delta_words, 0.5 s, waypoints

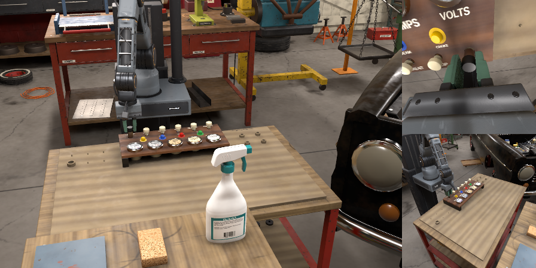R -281 740 1525, 0 100 -1, -97 0 -23, 24. Base. Camera 845, 0 45 89, 100 0 0

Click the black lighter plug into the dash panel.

R down 12 tipaway 0 close 12 B500500500
